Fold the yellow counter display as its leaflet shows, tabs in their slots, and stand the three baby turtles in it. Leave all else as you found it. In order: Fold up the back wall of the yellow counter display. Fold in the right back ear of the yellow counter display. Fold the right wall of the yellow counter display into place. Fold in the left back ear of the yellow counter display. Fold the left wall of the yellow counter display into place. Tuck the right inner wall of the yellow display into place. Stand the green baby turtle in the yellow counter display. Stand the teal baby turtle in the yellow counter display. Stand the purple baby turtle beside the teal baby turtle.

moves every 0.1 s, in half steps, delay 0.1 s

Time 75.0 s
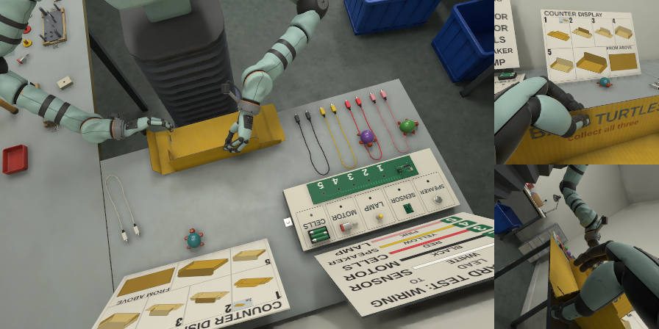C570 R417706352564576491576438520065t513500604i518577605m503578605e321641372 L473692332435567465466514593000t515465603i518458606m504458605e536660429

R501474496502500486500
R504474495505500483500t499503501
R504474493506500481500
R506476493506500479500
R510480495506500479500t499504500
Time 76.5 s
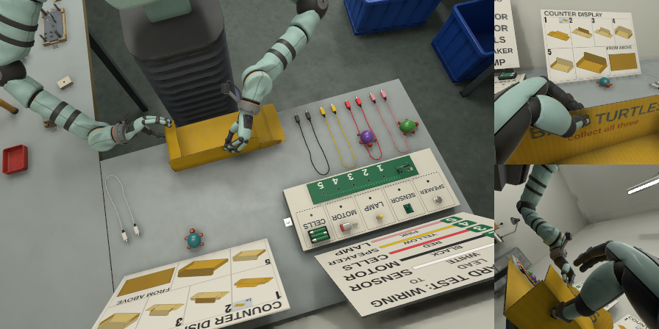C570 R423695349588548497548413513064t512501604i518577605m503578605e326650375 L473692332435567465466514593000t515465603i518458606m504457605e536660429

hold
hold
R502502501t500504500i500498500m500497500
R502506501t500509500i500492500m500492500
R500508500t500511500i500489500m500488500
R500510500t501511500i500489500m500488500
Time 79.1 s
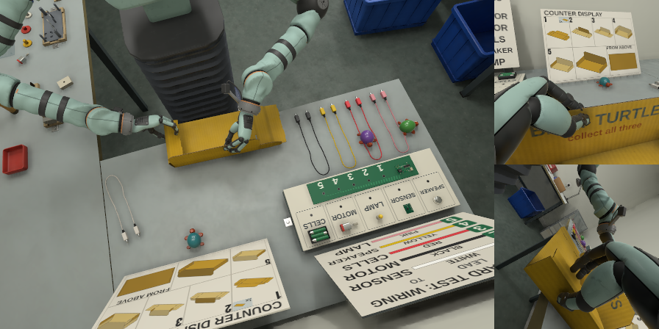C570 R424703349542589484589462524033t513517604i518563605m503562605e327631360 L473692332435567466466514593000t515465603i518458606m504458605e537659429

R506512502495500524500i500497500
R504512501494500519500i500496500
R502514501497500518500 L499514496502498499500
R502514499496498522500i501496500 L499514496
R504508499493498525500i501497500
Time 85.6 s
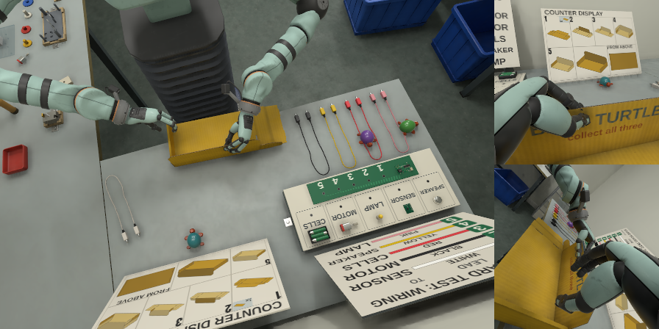C570 R429682344531595494594468492040t513513605i518566605m503566605e332609352 L473692332435567465465514593000t515465603i518458606m504457605e536660429

R521496485520526489500
R523496486518526487500
R523496486518526487500
R520496487520526489500e502540509
R522494488520526489500e504540509
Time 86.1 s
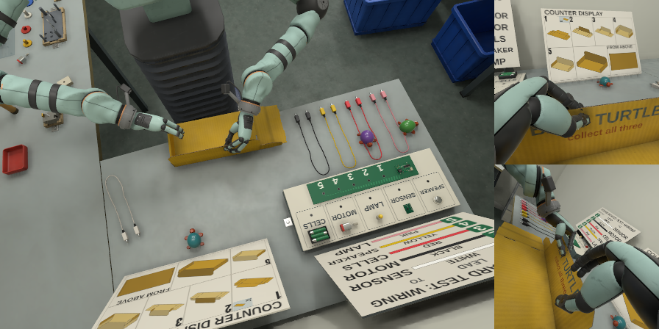C570 R435681340541591503585463462040t513513605i518566605m503566605e331620354 L473692332435567465465514593000t515465603i518458606m504457605e536660429

R523494486518526487500e505546512
R523496486518526487500
R523496486520528489500
R522496488520528489500
R522496488518526488500
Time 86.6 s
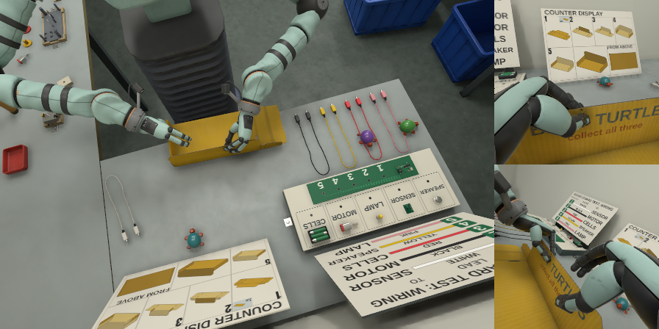C570 R442680336552585508568465435040t513513605i518566605m503566605e333631356 L473692332435567465465514593000t515465603i518458606m504457605e536660429

R520496487518526488500
R520496487520526487500
R522496488520526487500
R524496488518526488500
R522496488518526488500
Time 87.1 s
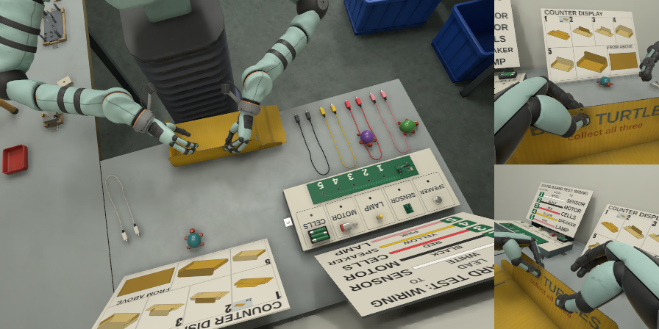C570 R448680332564576509545473415040t513513605i518566605m503566605e337644360 L473692332435567465465514593000t515465603i518458606m504457605e536660429

R522496488520526489500
R522496490520526489500
R512496493510516493500
hold
hold
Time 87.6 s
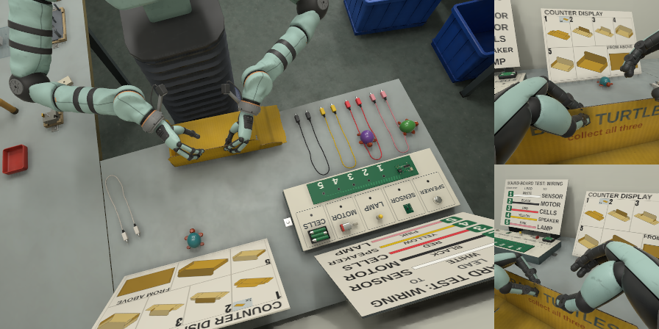C570 R453679329572569507526483405040t513513605i518566605m503566605e344654365 L473692332435567465465514593000t515465603i518458606m504457605e536660429

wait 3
R499498502
hold
hold
R501522496512506503500t500503500i500497500m500497500
R504544493521510506500t500504500m500499500e518506497
R504546493517510505500t501518497i500488498m500494499e517506499
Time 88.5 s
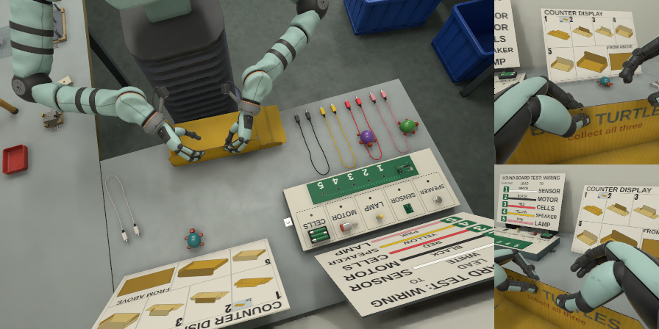C570 R454683329571570509523489403037t513515605i518564605m503564605e344655365 L473692332435567465465514593000t515465603i518458606m504457605e536660429

R501540496512506503500t500503500i500497500m500497500
R500532500t501512497i500491498m500494499
R498526501502502501500t499494501i500503501m500500501
R498514501
Ri500505501
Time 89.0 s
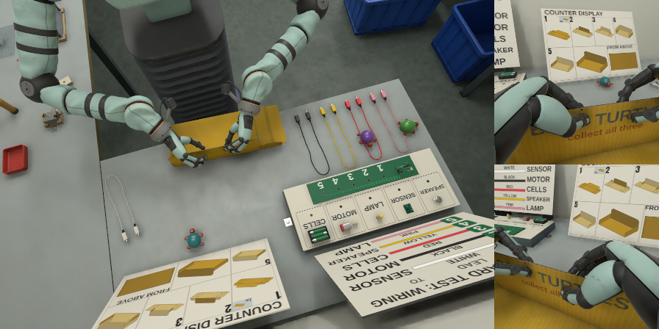C570 R454693328570571511519497402022t513524604i518557605m503560605e347657366 L473692332435567465465514593000t515465603i518458606m504457605e536660429

hold
hold
Rt500506500i500495500m500494500
Rt500506500
Ri500494500m500494500
Rt500504500i500494500m500494500
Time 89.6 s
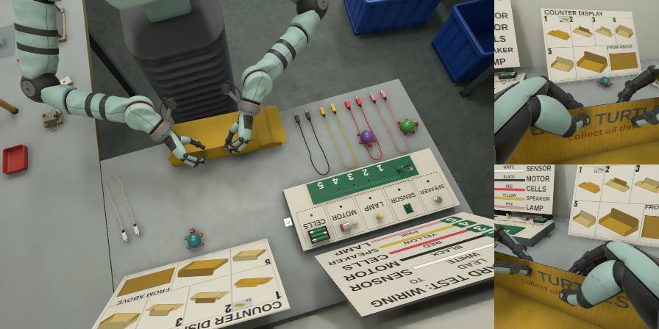C570 R454693328570571511519497402020t512523605i518556606m503556606e348658366 L473692332435567465465514593000t515465603i518458606m504457605e536660429

Rt500504500i500494500m500494500
Rt500504500i500494500m500494499
Rt500505500i500494500m500494499
Rt500505500i500494500m500494500
Rt500505500i500494500m500495500
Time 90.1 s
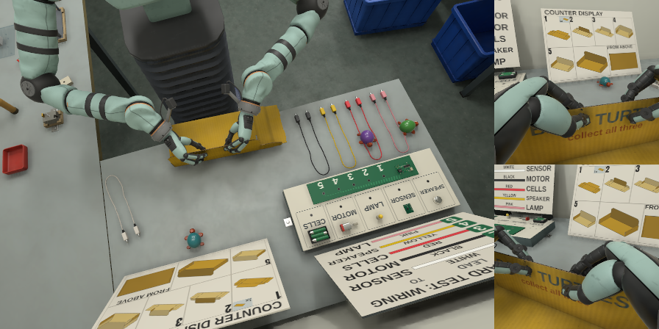C570 R454693328570571511519497402005t513529605i518547606m503547605e348658366 L473692332435567465465514593000t515465603i518458606m504457605e536660429

Rt500505500i500495499m500496500
Rt500505500i500498499m500499500
Rt501508497i499492497m501497498
Rt503523488i498482492m501491495
R500496500t505535477i497473485m501486492
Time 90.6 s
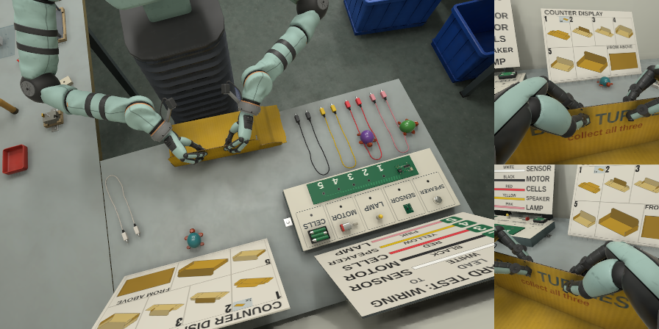C570 R454693328570571511519497402000t513534605i518544606m504544605e348658366 L473692332435567465465514593000t515465603i518458606m504457605e536660429

R500496500t506537474i497471482m501485491
R500498500
R499500502
R499502502
hold
hold
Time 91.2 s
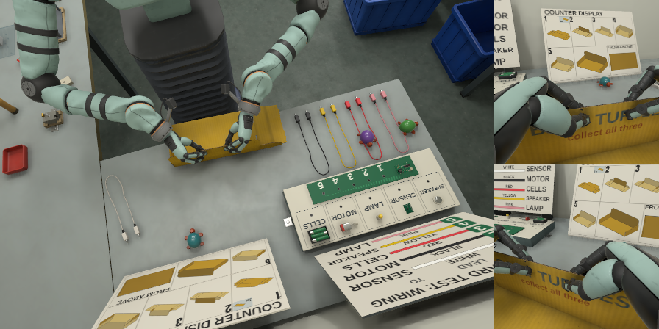C570 R454693328570570511519496402000t513535604i518543606m503543605e348658367 L473692332435567465465514593000t515465603i518458606m504457605e536660429

R500512500 L498510501t501481491i497516493m500508496
R499520502 L498506501t499500500i500501500m500501500
R499520502 L498504501t500501500i499500500m500499500
L496500501t500501500i499499500m500499500
L496496499t500502499i500498499m500498499
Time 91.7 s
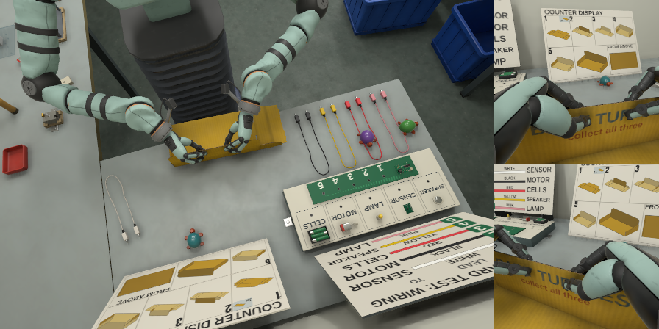C570 R454693328571570511519496402000t515535604i518543606m503542605e348658367 L473692333435568466465514593000t516467603i519455606m504455606e536659429

L498490499t500502500i500496500m500498499
L498484501t499509500i500490498m500490499
R499518502 L498476501t498515501i500483497m500486500e510486493
L500468500t498518501i499478496m500483500e515482490
L502460501500502500500t499512501i499487499
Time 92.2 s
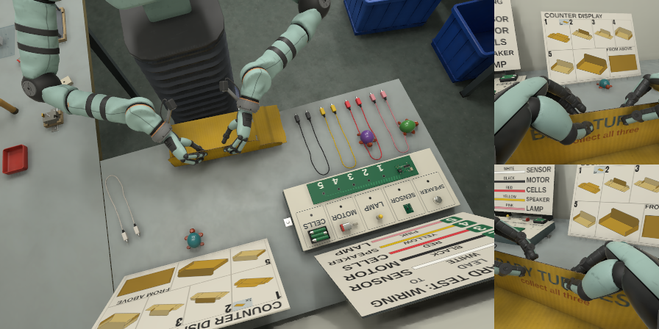C570 R454693328571570511519496402000t515535603i518543606m503542605e348658367 L472688333435568466465514593022t514478604i518443605m504444605e537658428

L506444502497506495500t499506501i499496501
L510438503495512490500
L515460504491520487500
L520488504488526484500
L524500505487528482500
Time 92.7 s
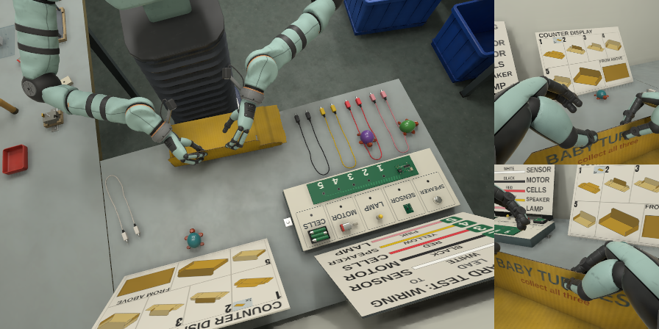C570 R454693328571570511519496402000t515535603i518543606m503542605e348659367 L475677333437571469477521595040t513487605i517434605m504435605e545648425

L526500505487528482500
L523500507488528482500
L521500506489528480500
L523502507487528480500
L523502507487530482500
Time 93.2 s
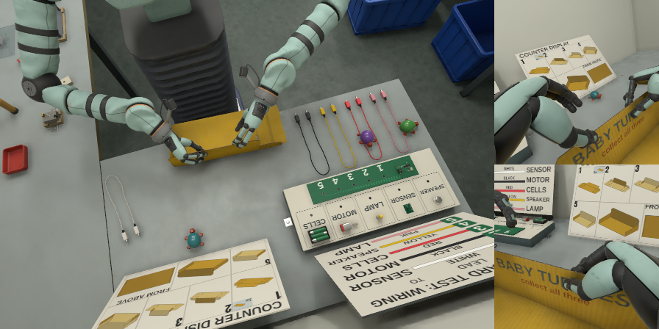C570 R454693328571570511519496402000t515535603i518543606m503542605e348659367 L482678335444579475508535593040t513487605i517435605m504435605e552634423

L523500507488528482500
L521500506489528480500
L521502506489528480500
L523502507487528480500
L523500507487528480500
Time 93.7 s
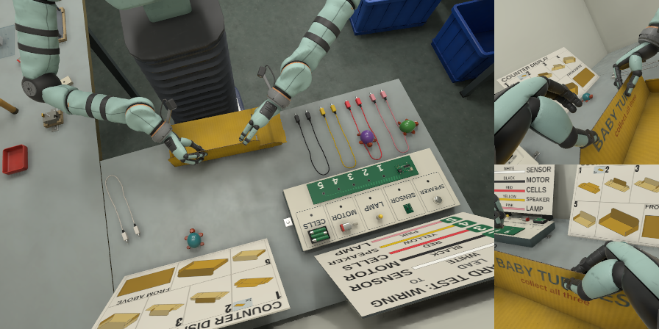C570 R454693328571570511519496402000t515535603i518543606m503542605e348659367 L488679337452585479536541584040t513487605i517435605m504435605e554618417

L521500506489528480500
L521502506488528482500
L523502507488528482500
L523502507489528480500
L521502508487526480500
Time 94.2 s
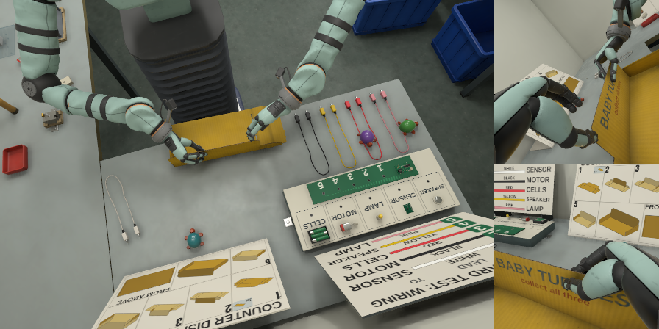C570 R454693328571570511519496402000t515535603i518543606m503542605e348659367 L495680339463591479566541562040t513487605i517435605m504435605e554608413

L521502508487526480500
L521502506489528480500
L521502506489528480500
L521502506487528482500
L522506504484526485500
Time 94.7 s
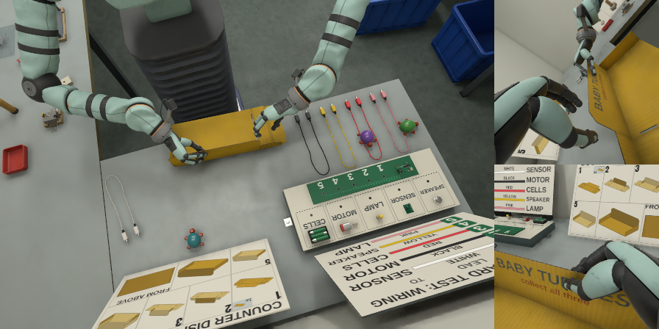C570 R454693328571570511519496402000t515535603i518543606m503542605e348659367 L502682341475594476587533537040t513487605i517435605m504435605e553603411

L523512498480522490500
L520520489478512504500
L514526481476502518500
L510528478474496524500
L510528478476492526500
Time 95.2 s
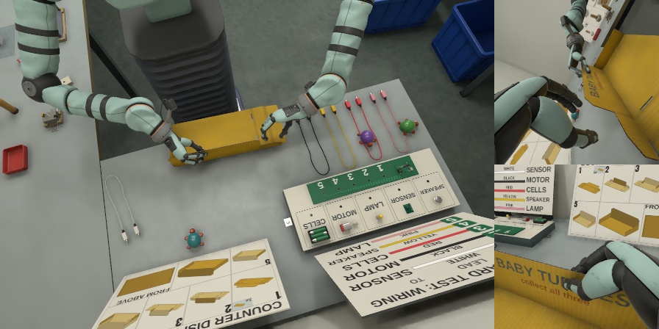C570 R454693328571570511519496402000t515535603i518543606m503542605e348659367 L507687338468586460589541519040t513487605i517435605m504435605e553612413

L507528477477492529500
L506526479480492527500
L504516487487492517500
hold
hold
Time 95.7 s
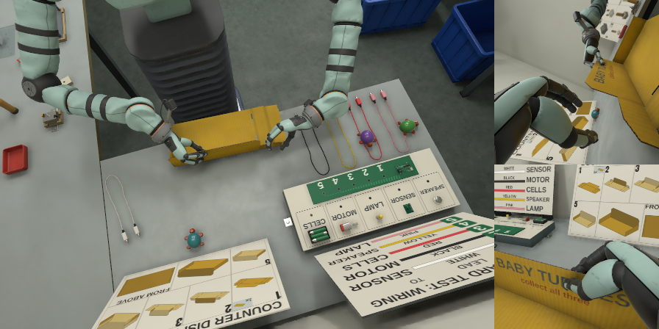C570 R454693328571570511519496402000t515535603i518543606m503542605e348659367 L508693332455570445577562515040t513487605i517435605m504435605e549631414

hold
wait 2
L499498498
hold
hold
L500498500
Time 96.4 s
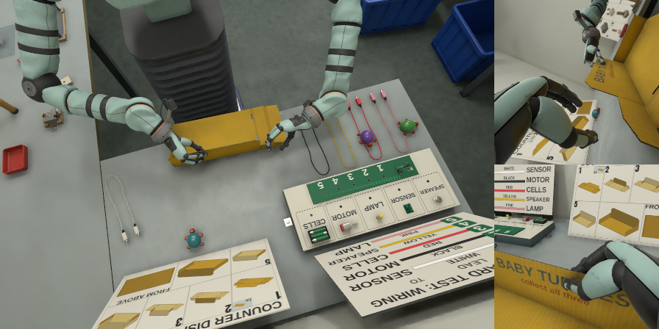C570 R454693328571570511519496402000t515535603i518543606m503542605e348659367 L508693332455570445577562516040t513487605i517435605m504435605e549631414

hold
L500504500t500495499i500503500m500502500
L500528500t500489499i500508500m500508500
L498554499t500487500i500512500m500511500
L498566499t500489500i500512500m500511500
L499560504t500498500i500504500m500502500
L505534518t501485494i500511496m500506498
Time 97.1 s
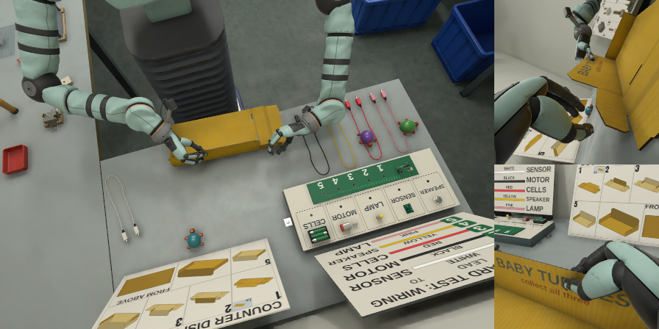C570 R454693328571570511519496402000t515535603i518543606m503542605e348659367 L508701332455570445577562515020t513476604i517444605m504443605e544639412

L510508532t500497500i500504500m500504500
L509498540502502501500t500500501
L502496544506504502500i500497501m500500501
L492496543508508500500t501487495i500509496m500505498
L482496541510510501500t503473487i499518492m500509496
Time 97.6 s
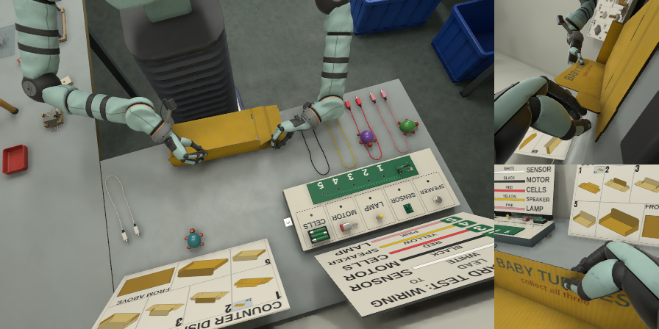C570 R454693328571570511519496402000t515535603i518543606m503542605e348659367 L510707340454571447577562516007t513470604i517451605m504450605e546640417

L474496538512510503500m500509496
L468496532512508503500t503486493i498511495m500504498
L462496524512508503500t500513505i498491503m500496502
L460496516512510503500
L457498506510510503500i500493503m500497502
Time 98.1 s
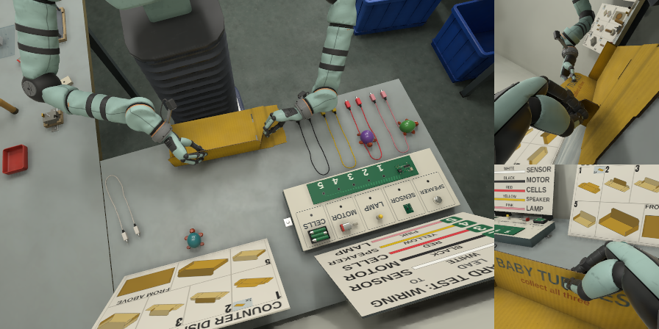C570 R454693328571570511519496402000t515535603i518543606m503542605e348659367 L502707350449575458577562516000t511458600i518458603m504454603e550636420

L454496499510508503500
L457496492508506500500t501502501m500498501
L460498486506506502500
L466498480
L469498477500500500500m499500500
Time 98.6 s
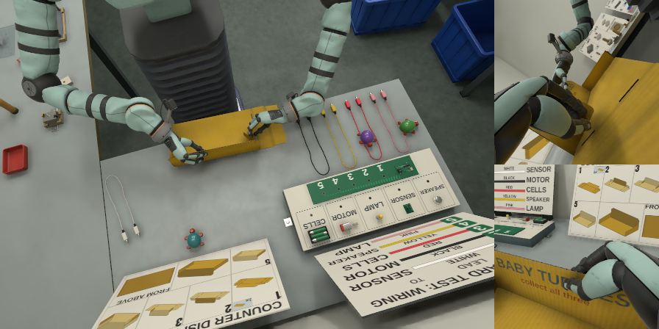C570 R454693328571570511519496402000t515535603i518543606m503542605e348659367 L491707350445577468577562515007t513470605i518451606m504451605e547637415

L478498477m500501500
L485498479
L488498484
L495496490
L509484511
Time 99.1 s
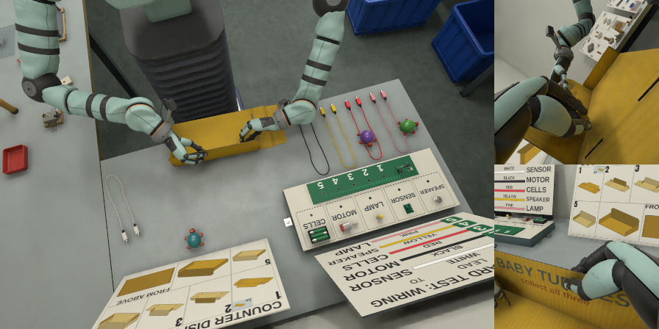C570 R454693328571570511519496402000t515535603i518543606m503542605e348659367 L485707344445577468577562515006t513470605i518451606m504452605e543638410

L521468529
L528450533
L532440532e537444529
L537450544498500501500
L541468562495498503500
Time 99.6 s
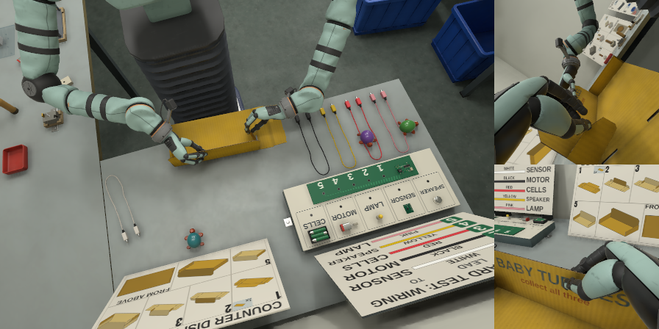C570 R454693328571570511519496402000t515535603i518543606m503542605e348658367 L491697351445577467577561516006t513470605i518451606m504451605e551629416

L544482571494496505500
L549492570496498505500
L551514560496500505500
L552534552498500506500
L554546545498500506500
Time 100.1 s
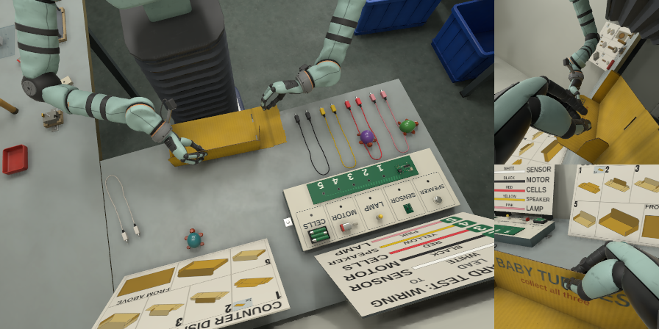C570 R454693328571570511519496402000t515535603i518543606m503542605e348658367 L504694368444574462575564515006t513470605i518451606m504451605e558623433

L550546537499500504500
L529528523
hold
L499500502
hold
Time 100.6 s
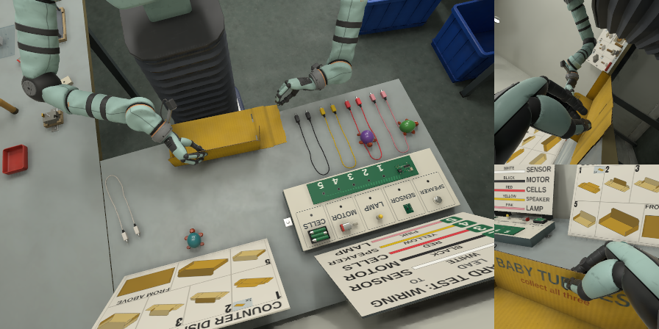C570 R454693328571570511519496402000t515535603i518543606m503542605e348658367 L514703376442572462573567514006t513470605i518451606m504451605e557629436

L498502499t500502500i500498500m500498500
L496524499t500508500i500492500m500492500
L492544498t500509500i500491500m500491500
L485538496
L478524496
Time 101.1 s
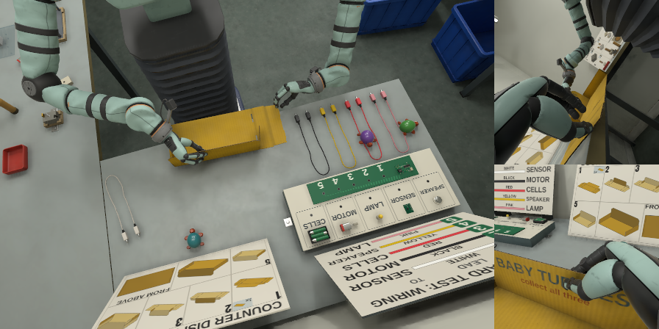C570 R454693328571570511519496402000t515535603i518543606m503542605e348658367 L513708376441572462573567514018t513476605i518445606m504445605e555634434

L474510495
L473498494
L478486496502500494500
L484474498503500488500
L484468498503500482500
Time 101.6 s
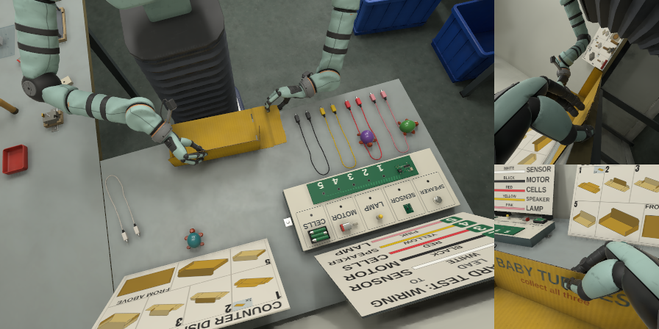C570 R454693328571570511519496402000t515535603i518543606m503542605e348658367 L507711374443573462574566515025t513479605i518442606m504442605e554635433

L484470498505500476500t500499500
L482474497506500471500
L480476496507502469500
L484484498507502467500
L490492497507500467500t501497499
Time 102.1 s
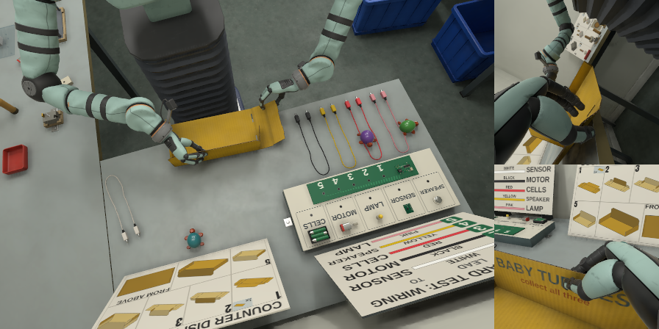C570 R454693328571570511519496402000t515535603i518543606m503542605e348658367 L503704374462586466587545517026t512481605i518442606m504442605e559622434

L490496497508500465500
L490498499508500465500
L490498499508500465500
L490500499508502465500t500498500
L492502500508502465500
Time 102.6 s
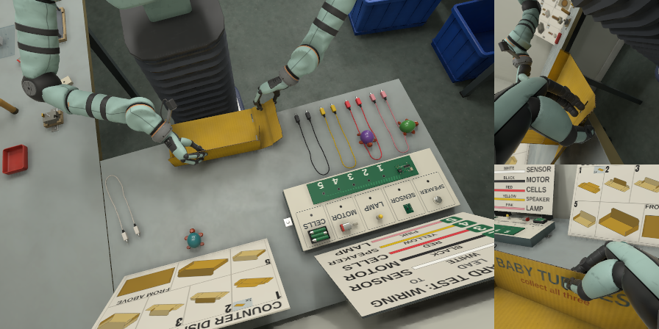C570 R454693328571570511519496402000t515535603i518543606m503542605e348658367 L502704374493596472597513520025t513479604i518442606m504442605e558610424

L494502500509500463500
L494502500509500463500
L494502500509500463500t501497500
L492504500509500463500
L490504499509500463500t501497500e408468409
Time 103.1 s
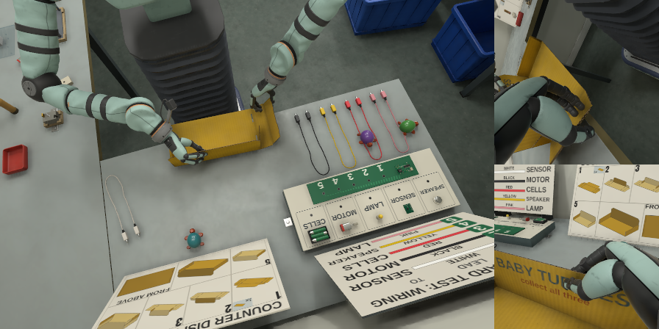C570 R454693328571570511519496402000t515535603i518543606m503542605e348658367 L501705374524594478596480519025t512480604i518442606m504442605e545595401

L488504497509500461500e408480422
L487506496509500461500e409492432
L480506496509500463500i500499500e398494435
L474504497508500465500e390496441
L470502496509500467500t499499500i500497500e389502453
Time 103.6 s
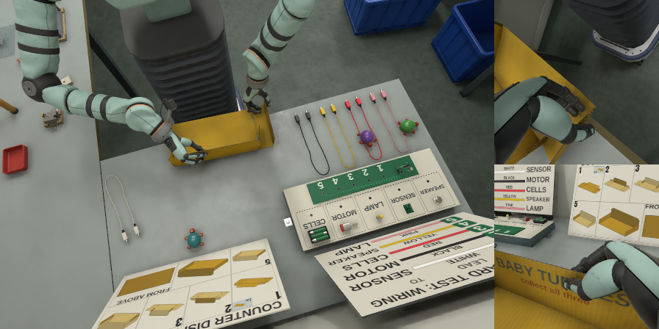C570 R454693328571570511519496402000t515535603i518543606m503542605e348659367 L499706373555582484583447517022t513478605i518445605m504442605e521590381

L466502494508500473500t499500500i500496500e402500466
L464502494i500495501e445508482
L468504495500500500500e489516495
L482500497i500496501e506506500
L494500500t500496499i500499500
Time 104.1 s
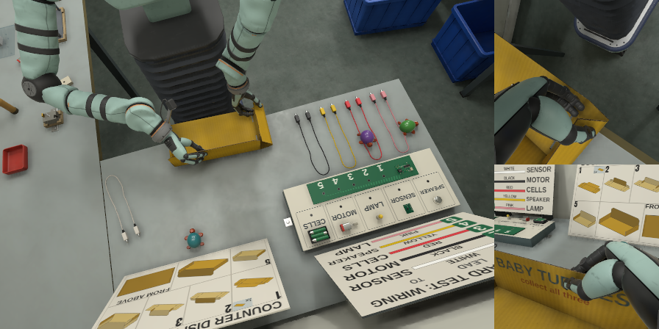C570 R454693328571570511519496402000t515535603i518543606m503542605e348659367 L492706372569571487572432515027t513482605i518442605m504442605e503591374

Lt500494499
hold
Lt500493498i500501500
L498500499501502502500t500495498i500498500m500497500
L499498502499502510500t499502499i500493500m500492500e537506510
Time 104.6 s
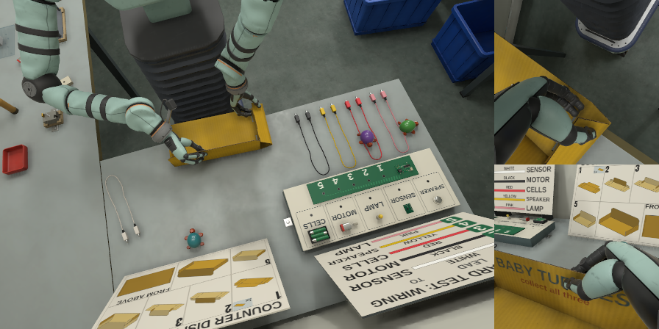C570 R454693328571570511519496402000t515535603i518543606m503542605e348659367 L491706372569571487572433515028t513482605i518441605m504442605e504591374

L501494502496500520500t499509499i500487500m500487500e580514527
L506494502494500527500t499516500i500480500m500484500e606522543
L508496502493500531500t500516499i500479499m500488500e615528556
L506498502494500529500t500513499i500480498e595528554
L504498499495500524500t500508499i501482498e573524550
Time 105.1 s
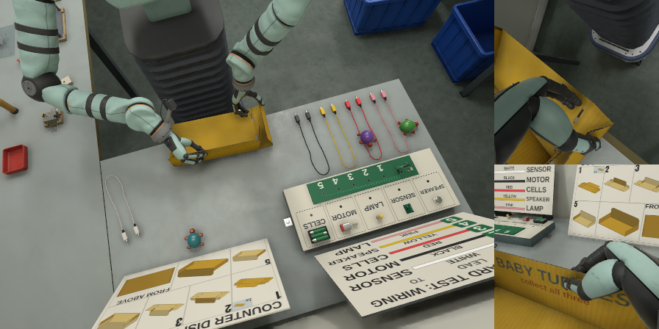C570 R454693328571570511519496402000t515535603i518543606m503542605e348658367 L491705372554583484584448517057t512497604i517430606m504425605e525594383

L502498501496500522500t500502500i501485498
L502496501496500522500t500497501i501489498
L502494501496500520500t501495501i501497499
L502492501496500520500t501489502i500510502m500503500
L502490501496500522500t501483501i500517503m500505500
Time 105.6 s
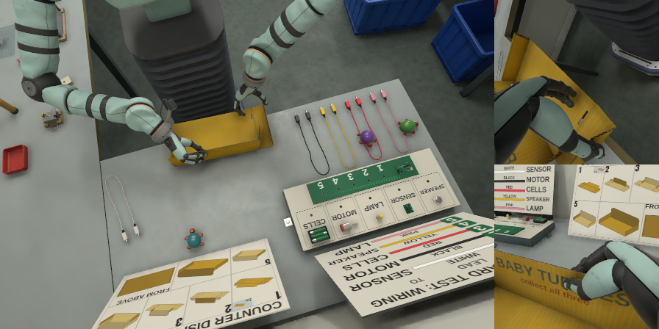C570 R454693328571570511519496402000t515535603i518543606m503542605e348658367 L491704372536591481593468518072t512502604i518411603m504423605e540598394

L502490501496500522500t500499500i500508501m500499500
L506494500495500526500
L514496502494500529500t500507499
L518496503493500533500t500505500
L520498502493500533500t500503500
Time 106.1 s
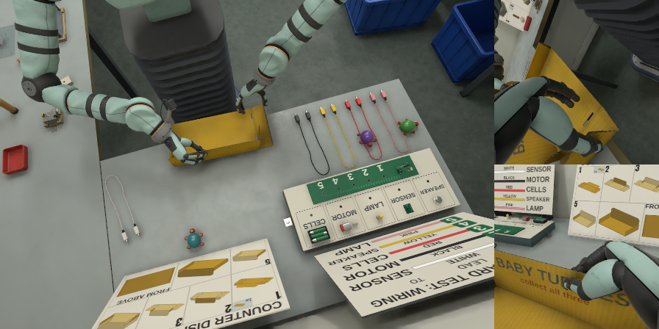C570 R454694328571570511519496402000t515535603i518543606m503542605e348658367 L492703372514596477598491520063t513498604i518423605m504423605e550601406

L520498502493500533500t500499500
L518498503493500533500
L514504502493500533500
L510512503493500533500
L510518503492500535500
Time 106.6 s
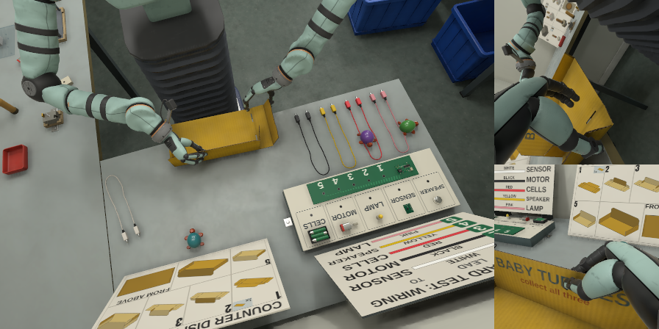C570 R454693328571570511519496402000t515535603i518543606m503542605e348658367 L496703373483594471595523519064t513499604i518422605m503422605e557610421

L508520502492500535500
L508518502493500533500
L506518502493500531500
L496512499495498526500
L482506497495498517500
